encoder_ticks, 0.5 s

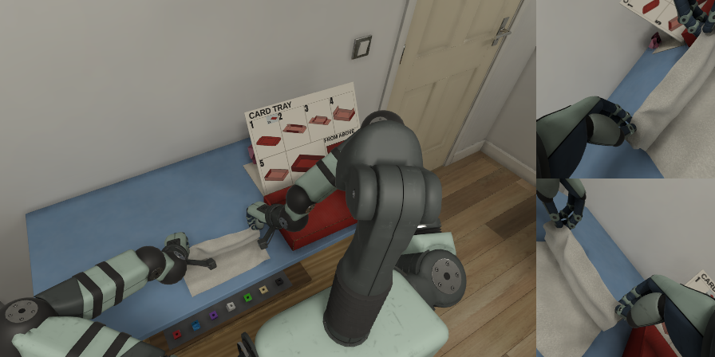R joints 122 18 50 126 44 40 -2, 480 -47 95, 19 11 -97, 96 20 21, 0, tips 13 38 102, 14 48 105, 3 45 104, -11 41 103. L joints 112 50 54 128 35 40 -39, 494 151 83, 19 -12 -97, -96 19 -21, 0, tips 16 -41 102, 19 -52 106, 4 -52 105, -11 -45 102. Torso joints 765. Base. Camera -87 206 911, 62 -33 -71, -47 -88 0
3435,2254,2618,3482,2554,2504,2025,0,13,38,102,14,48,105,3,45,104,-11,41,103,3327,2623,2667,3503,2448,2498,1606,0,16,-41,102,19,-52,106,4,-52,105,-11,-45,102,765,0,0,2048

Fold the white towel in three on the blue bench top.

3355,2224,2574,3551,2549,2733,2059,0,16,58,91,17,31,98,4,40,101,-11,42,103,3212,2708,2617,3559,2156,2616,1306,0,16,-59,92,17,-35,99,3,-43,102,-11,-45,102,765,0,0,2048
